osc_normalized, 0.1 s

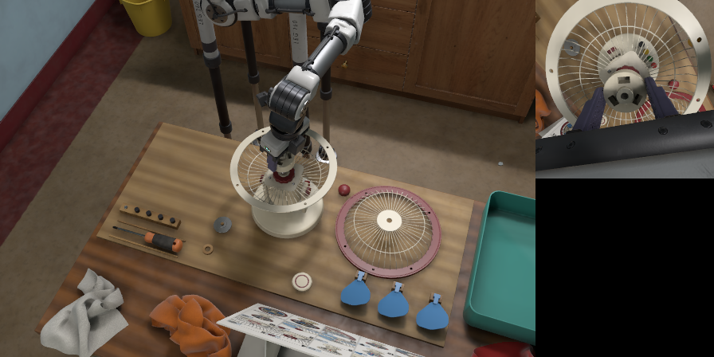R 618 293 232, -6 -16 -99, -93 36 0, 55. Base. Camera 1325 622 1297, -50 -26 -83, -35 93 -8

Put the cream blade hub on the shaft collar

[-0.005, 0.003, 0.000, 0.000, 0.000, 0.000, 0.05, 0.000, 0.000, 0.000]
